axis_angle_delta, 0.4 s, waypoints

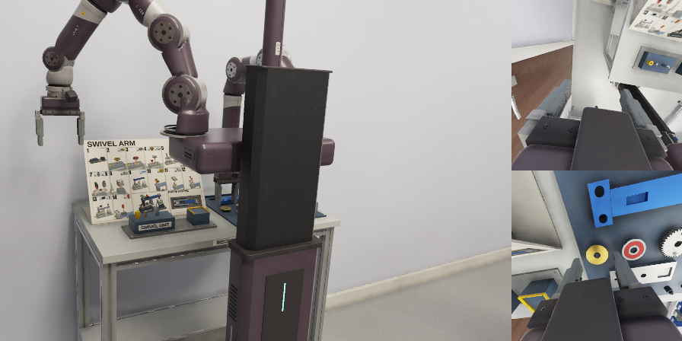R 377 -121 43, 0 0 -100, 0 -100 0, 59. L 268 475 312, 0 1 -100, 0 -100 -1, 94. Base. Camera -1060 650 551, 83 -52 -23, -51 -86 7

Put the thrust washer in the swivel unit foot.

right position: 0.0 -0.1 -2.2; rotation: -0.09 0.09 -0.99 0.5
left position: 0.0 0.0 0.0
base: 0.0 0.0 0.0
